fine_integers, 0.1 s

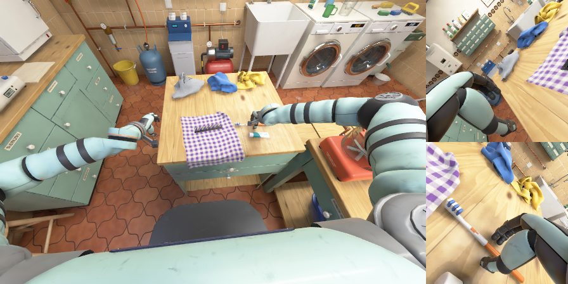R 554 -273 832, 0 0 -100, 100 -8 0, 33, tips 13 16 104, 17 62 105, 3 62 105. L 500 197 933, 33 -6 -94, -93 16 -34, 50, tips 13 -8 104, 18 -71 105, 3 -70 105. Base. Head -6 54. Camera 97 -7 1423, 53 -6 -85, -10 -100 1
55383,-27255,83200,-23101,-21239,-36,3315,1273,1620,10430,1748,6155,10518,324,6235,10496,49966,19670,93252,-18708,22145,-3898,4994,1256,-805,10430,1815,-7077,10515,292,-7040,10484,0,0,0,-998,9487

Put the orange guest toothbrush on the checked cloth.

55368,-27237,83053,-23083,-21233,8,2319,1275,2130,10432,1748,5663,10530,324,5741,10499,49970,19650,93259,-18717,22150,-3898,5040,1262,-814,10429,1812,-7099,10515,295,-7001,10488,-19,-3,0,-998,9484
